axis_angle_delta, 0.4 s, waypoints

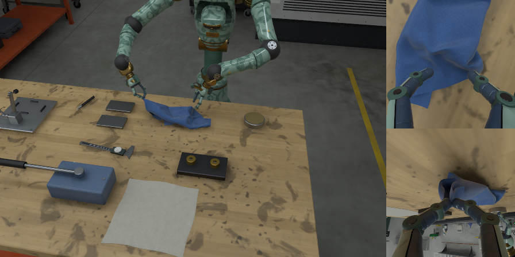R 385 -264 960, 33 56 -77, -87 50 -1, 0, tips 0 -4 95, 0 6 95. L 379 -30 949, 15 -44 -89, -94 -34 1, 34, tips 0 23 97, 0 -22 97. Camera 1512 157 1829, -73 -13 -67, -17 99 0

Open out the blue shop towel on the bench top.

right position: 0.0 0.0 0.0; thumb: 0.0 1.1 -0.6; index: 0.0 -1.6 -0.9
left position: -2.9 -1.7 -1.2; rotation: 0.09 0.06 0.99 27.3; gripper: 3.5; thumb: 0.0 0.0 0.0; index: 0.0 0.0 0.0
